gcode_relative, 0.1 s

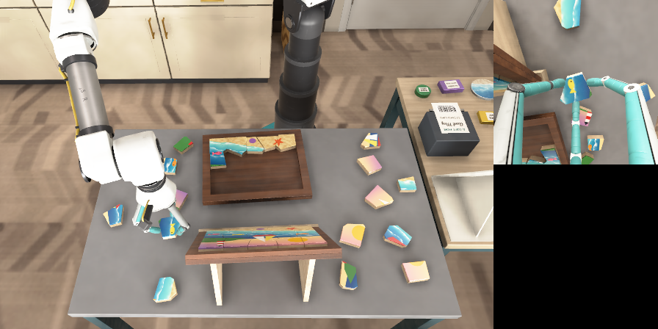R 320 -645 882, 1 0 -100, -93 -37 0, 45, tips 0 -28 199, 25 15 199, -25 15 199. Base. Camera 766 -687 1734, -48 29 -83, 53 85 -2

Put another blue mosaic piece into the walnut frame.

G91 G1 X-11.6 Y5.2 Z0.8 A0.1 B0.2 C3.9 S30.2
